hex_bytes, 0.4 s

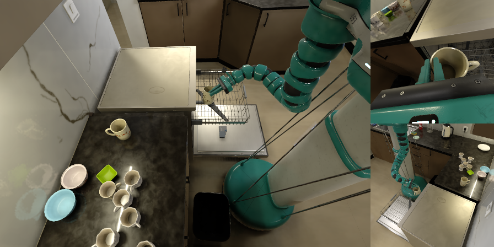R 113 820 749, -85 44 -29, -27 12 96, 9. Camera 1668, -5 84 55, 100 6 0

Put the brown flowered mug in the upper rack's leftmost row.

5D37BF93370081886EFFF
